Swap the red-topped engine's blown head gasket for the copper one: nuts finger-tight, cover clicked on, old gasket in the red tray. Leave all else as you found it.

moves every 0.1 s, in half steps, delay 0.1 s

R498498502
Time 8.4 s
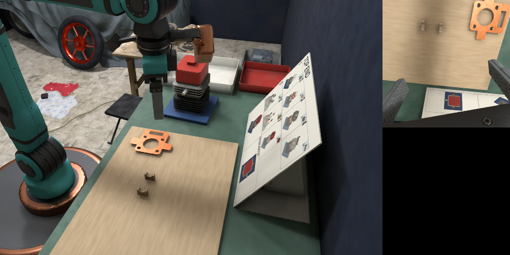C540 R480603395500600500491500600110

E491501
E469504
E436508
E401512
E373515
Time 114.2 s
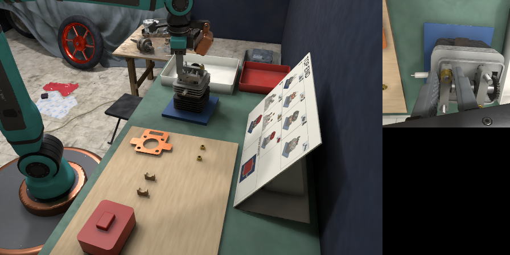C540 R490627476500600500524500597021

R498498500500646500500
R497498499500646500500
R497498500500646500500
R498498499500646500500
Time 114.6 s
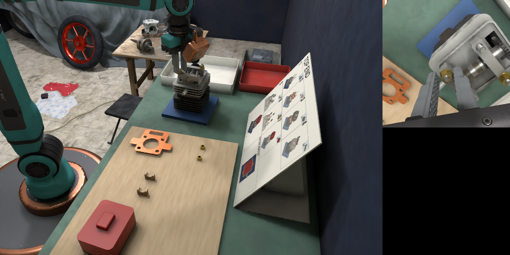C540 R490627476500600500582500558021

R500498500500646500500
R498498499500644500500
R498498500500634500500
R498498500500614500500
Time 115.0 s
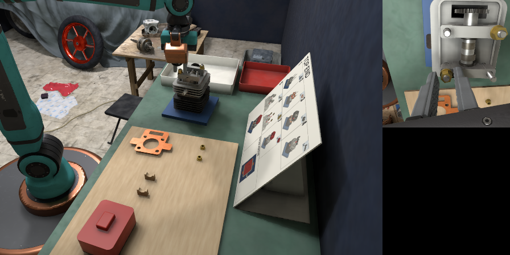C540 R490627476500600500598500481021

R498498501500574500500
R498498501500538500485
hold
hold
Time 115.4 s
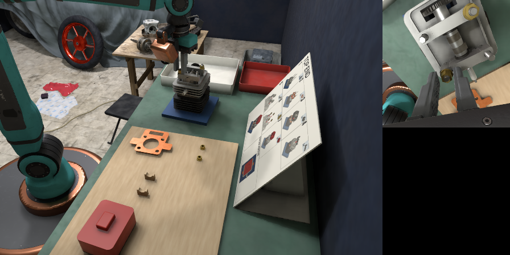C540 R490627476501600500582499443013

hold
R497496500500486500500
R497496500500446500500
R497496499500402500500
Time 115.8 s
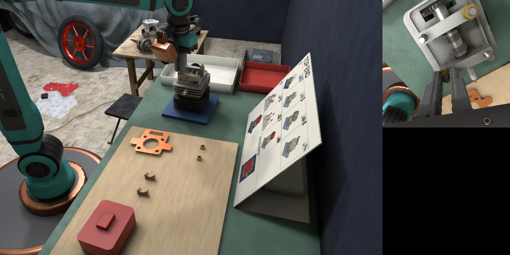C540 R490627476501600500584499445012

R497496499500372500500
R497496499498358501500
R498496500498356500500
R498496500500354500500
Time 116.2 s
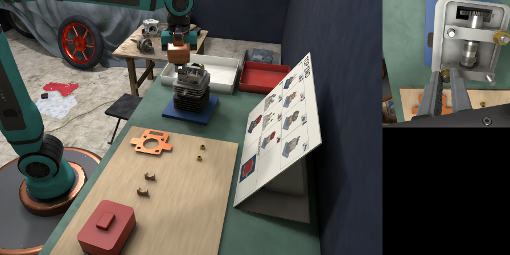C540 R490627476500600500600500510012

R498496500500354500500
R498496499500354500500
R497496501500354500500
R497496500500354500500
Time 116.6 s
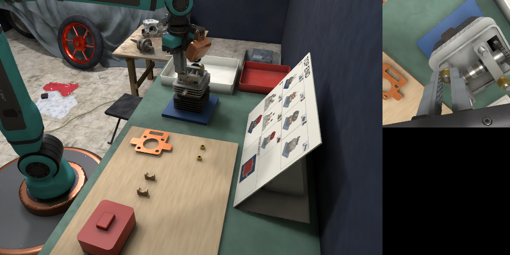C540 R490627476500600500561500579012

R497496499500354500500
R497496499500354500500
R498496500500354500500
R498496500500354500500
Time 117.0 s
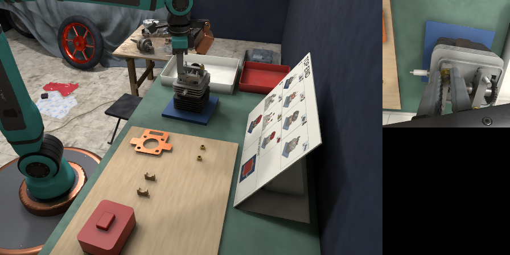C540 R490627476500600500485500599012

R498496500500354500500
R498496499500354500500
R497496500500354500500
R497496500500354500500
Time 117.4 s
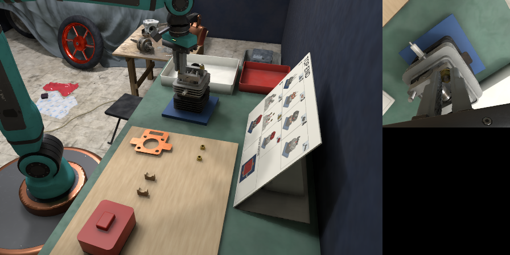C540 R490627476501600500418501557012

R497496499500352500500
R498496501501352502500
R498496500498354502500
R498496500498354502500
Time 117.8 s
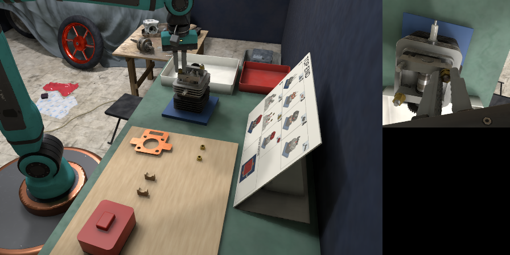C540 R490627476501600500402501479012

R498496499500354500500
R497496501500356500500
R497496500500364500500
R497496500500380500500
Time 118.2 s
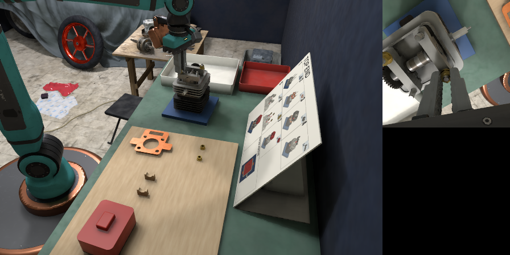C540 R490627476500600500448500415012

R497496499498416501500
hold
hold
R498498500500496500500
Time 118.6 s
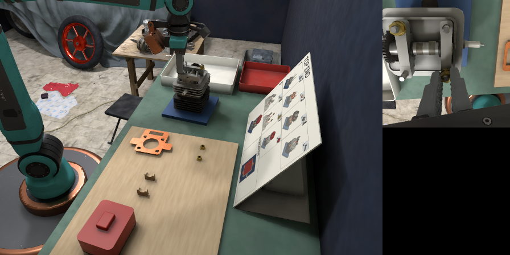C540 R490627476500600500491500400012

hold
hold
R498498500500500500514
R498498500500500500509
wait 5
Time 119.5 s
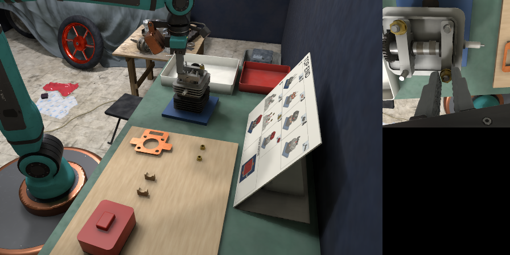C540 R490627476500600500491500400021

hold
R498496498500524500500
R498496498500568500500
R498496500500610500500
R498498500500634500500
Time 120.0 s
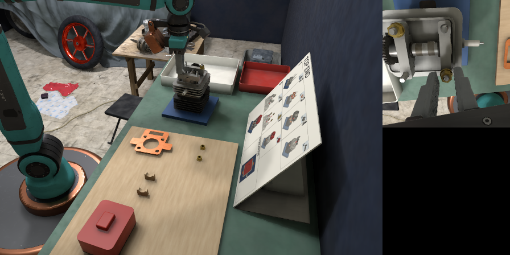C540 R490627476500600500480500402021

R498498501500642500500
R497498499502644499500
R497498500501646499500
R498498499501646498500
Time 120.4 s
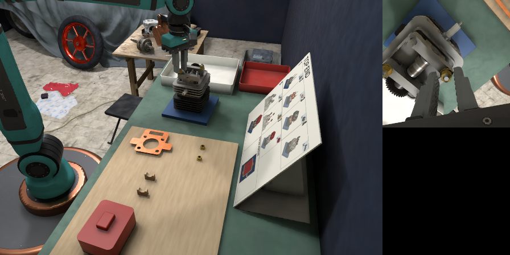C540 R490627476500600500413500451021

R498498499500646500500
R498498500500646500500
R498498500500646500500
R498498498500646498500
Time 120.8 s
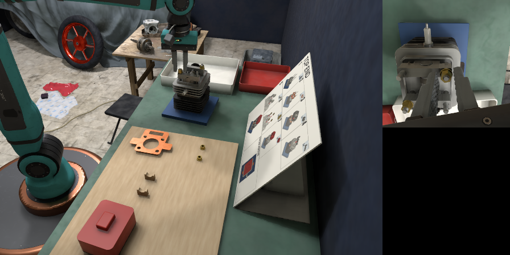C540 R490627476500600500402500520021

R497498499499646498500
R497498500500646500500
R497498500501646499500
R498498499501646498500
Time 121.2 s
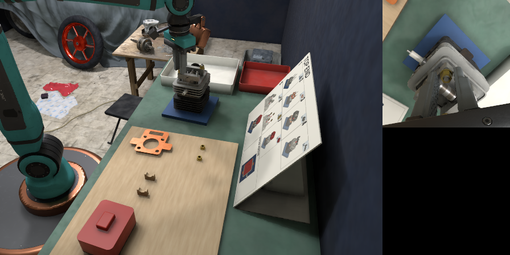C540 R490627476500600500448500585021

R498498499500646500500
R498496500500646500500
R498498500500646500500
R498498501500646500500
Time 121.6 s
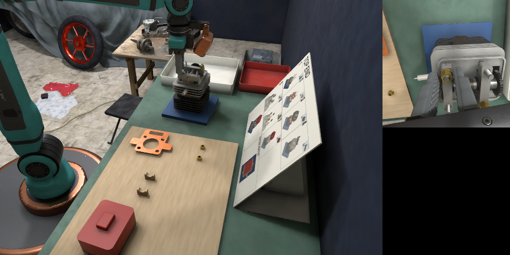C540 R490627476500600500535500594021

R498498501500646500500
R500498500500648500500
R500498500500648500500
R498498499500646500500
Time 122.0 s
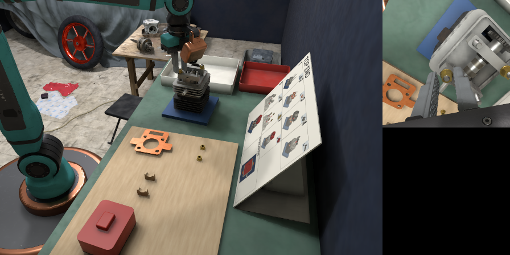C540 R490627476500600500588500548021

R498498499500642500500
R498498500500632500500
R498498500500610500500
R498498501500572500500
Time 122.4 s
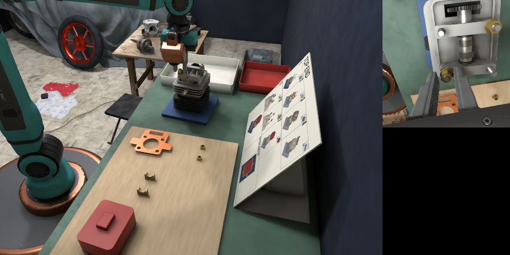C540 R490627476501600500596499470021

R497496499500536500485
hold
hold
hold
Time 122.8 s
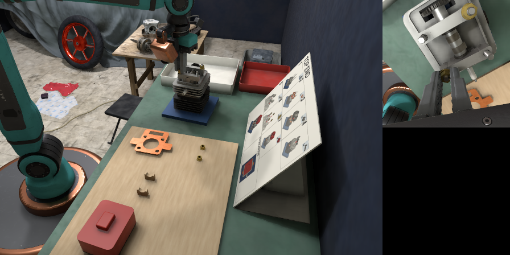C540 R490627476501600500581499442013

R497498500500482500500
R497498500500440500500
R497496499500398500500
R497496499498370501500
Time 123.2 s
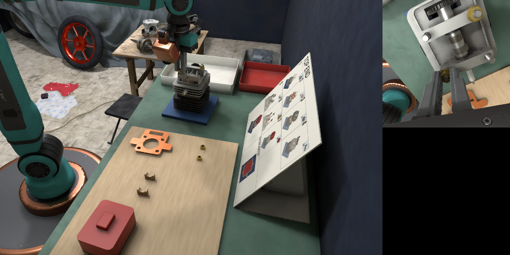C540 R490627476501600500590499456012

R497496499498358501500
R498496500500354500500
R498496500500354500500
R498496500500354500500
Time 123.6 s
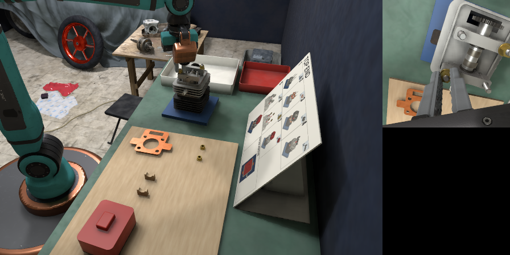C540 R490627476500600500595500531012

R498496499500354500500
R497496500500354500500
R497496500500354500500
R497498499500354500500
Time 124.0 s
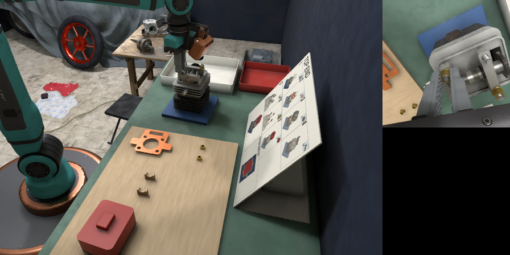C540 R490627476500600500542500591012

R497498499500354500500
R498498500500354500500
R498498500500354500500
R498498499500352500500
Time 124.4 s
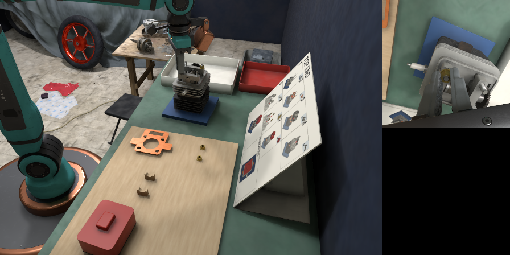C540 R490627476500600500463500593012

R498498499500352500500
R497496500500354500500
R497496500500354500500
R497496499500354500500
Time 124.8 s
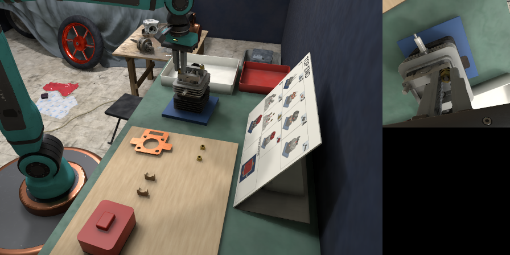C540 R490627476501600500407501537012

R498496501500354500500
R498496500498354502500
R498496500498354502500
R498496499499354502500
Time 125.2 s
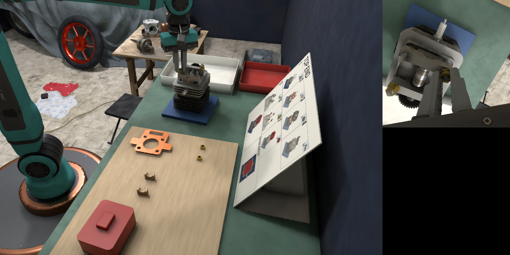C540 R490626476501600500409500458012

R497496501500356500500
R497498500500366500500
R497498500500382500500
R497498499500420500500
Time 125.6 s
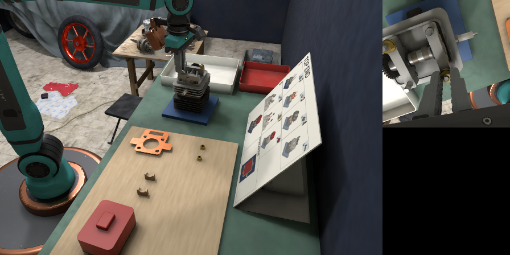C540 R490626476500600500465500406012

hold
hold
hold
hold
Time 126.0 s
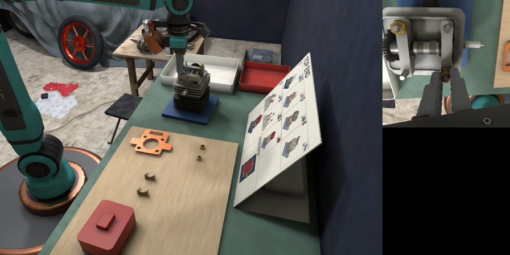C540 R490626476500600500491500400012

R498498500500500500514
R498498500500500500509
hold
R498498500500528500500
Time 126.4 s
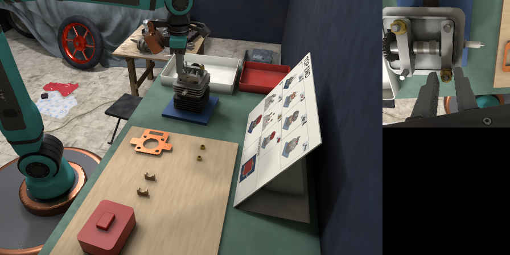C540 R490626476500600500491500400021

R498498500500572500500
R498496500500614500500
R498496498500636500500
R497498499500644500500
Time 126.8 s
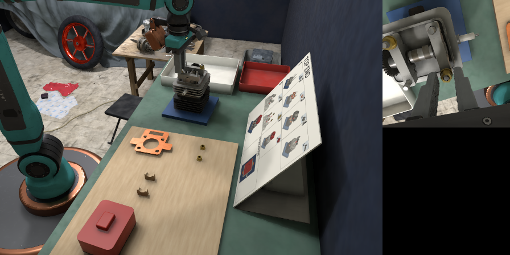C540 R490626476500600500453500411021

R497498499500646500500
R497498500500646500500
R498498499500646500500
R498498499501646498500
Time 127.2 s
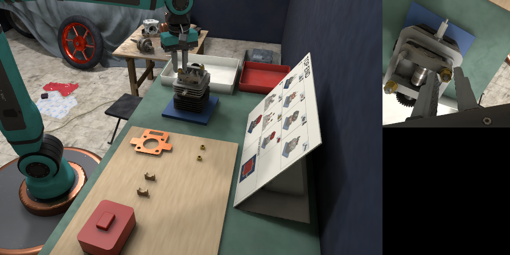C540 R490626476500600500402500482021

R498498500500646498500
R498498500500646498500
R498498500502646500500
R498498501502646499500
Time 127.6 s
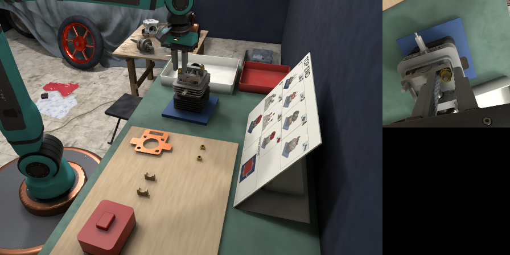C540 R490626476500600500414500551021

R499498498502646499500
R499496499500646500500
R498496499500646500500
R498498499500646500500
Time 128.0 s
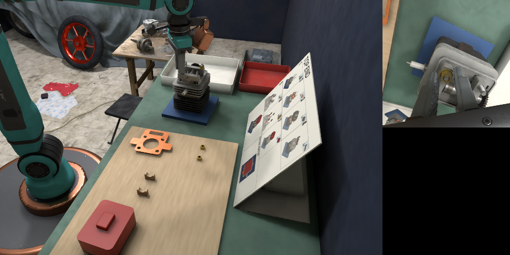C540 R490626476500600500478500598021

R498498500500646500500
R498498500500646500500
R498498501500646500500
R498498501500646500500
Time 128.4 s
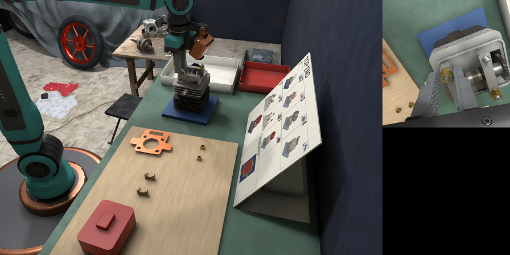C540 R490626476500600500564500577021

R497498500500646500500
R498498499500646500500
R498498499500646500500
R498498499500642500500
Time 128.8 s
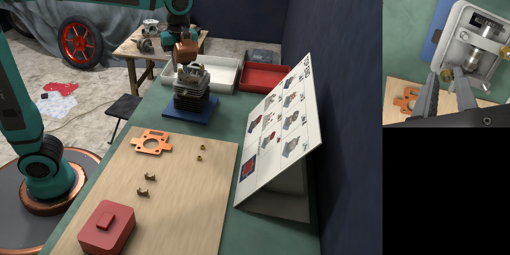C540 R490626476500600500599499517021

R498498500500632500500
R498498500500606500500
R498498501500566500500
R498498501501532502485
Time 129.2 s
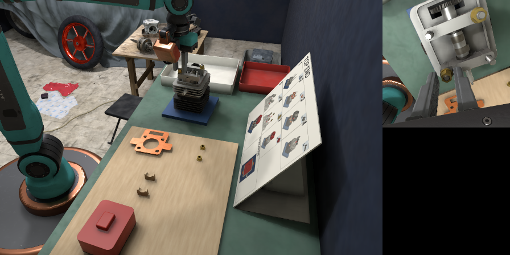C540 R490626476501600500586499449021

hold
hold
R497498500
R497498500500478500500
R497498500500434500500
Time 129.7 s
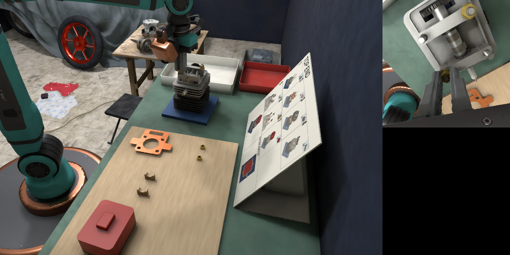C540 R490626476500600500582500442012

R497496499500392500500
R497496499500364500500
R497496499500352500500
R498496500500350500500
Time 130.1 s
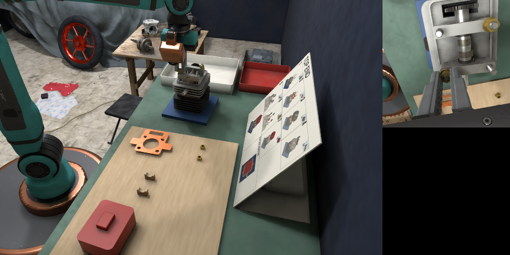C540 R490626476500600500599500485012

R498496500500350500500
R498496499501350498500
R498496499501350498500
R497496500501348498500
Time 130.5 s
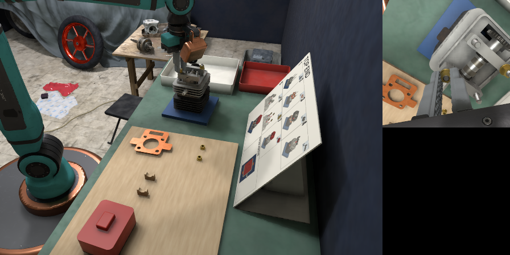C540 R490626476500600500578500563012

R497496500500348500500
R497496499500348500500
R498496501500350500500
R498496500500350500500
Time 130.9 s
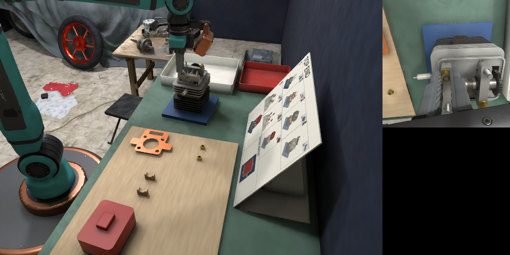C540 R490626476500600500494500600012

R498496500500350500500
R498496499500348500500
R497496501500348500500
R497496500500350500500
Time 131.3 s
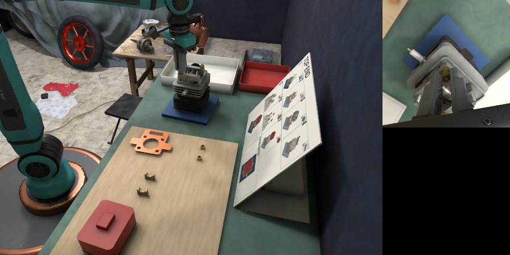C540 R490626476500600500429500570012

R497496499500350500500
R498498501500350500500
R498498500500356502500
R498498500500368502500
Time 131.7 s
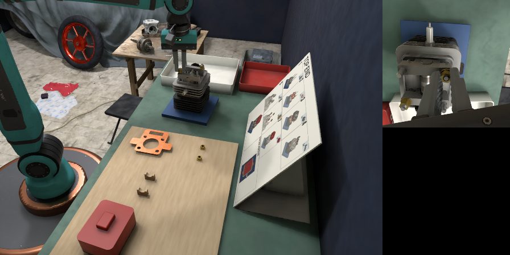C540 R490626476501600500400501494012

R498496499499396502500
R498492499500436500500
R498490499500470500500
hold
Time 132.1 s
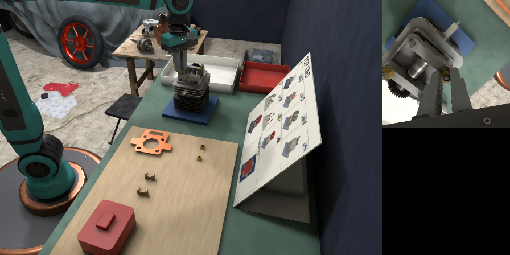C540 R490626476500600500423500436012

hold
R497498500
hold
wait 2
R499482499
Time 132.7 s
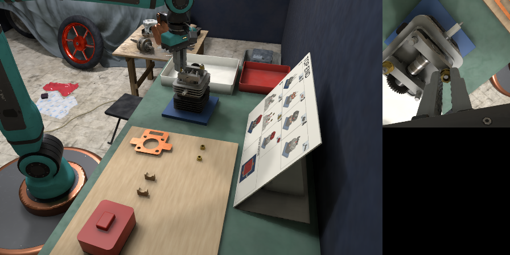C540 R490625476500600500426500433012

R498466496500504500500
R501454484500518500500
R504454466500538500500
R509476434500564500500
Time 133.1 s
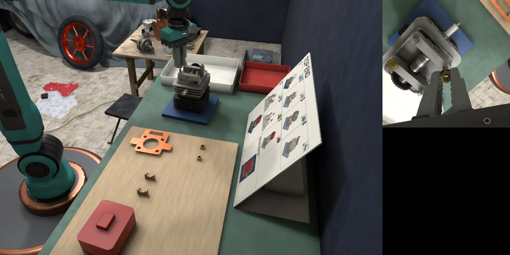C540 R490621475500600500423500437012

R513502407500588500500
R515526394500606500500
R516540390498618499500
R516548396498624499500
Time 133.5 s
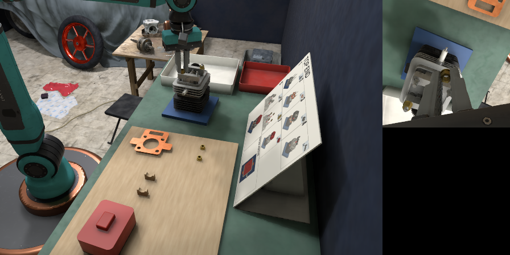C540 R493621461500600501402500480012

R514554399498626500500
R515558405498626498500
R513562408498628499500
R511568415499628498500
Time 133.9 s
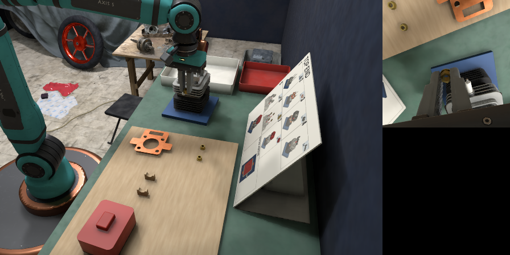C540 R495630445500600500412500547012

R512576420499628498500
R510588427500626500500
R509600433498626499500
R508608446498618499500
